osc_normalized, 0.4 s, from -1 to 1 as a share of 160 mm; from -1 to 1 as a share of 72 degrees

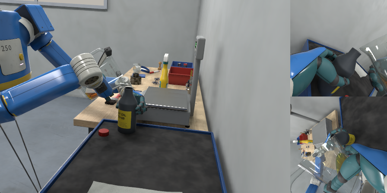R 520 -85 199, -44 90 -2, 49 22 -84, 96, tips 15 -16 120, 21 108 122, 4 105 127. L 623 -52 95, -21 -96 -20, -98 21 0, 65, tips 15 -7 124, 21 -86 125, 4 -88 125. Camera 784 -952 433, -10 95 -30, 99 13 6

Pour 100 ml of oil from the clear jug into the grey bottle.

[-0.039, -0.013, -0.010, 0.012, -0.045, 0.000, -0.92, 0.000, 0.000, 0.000, 0.000, 0.000, 0.000, 0.000, 0.000, 0.000, 0.000, 0.000, 0.000, 0.000, 0.000, 0.000, -0.04, 0.000, 0.000, 0.000, 0.000, 0.000, 0.000, 0.000, 0.000, 0.000]
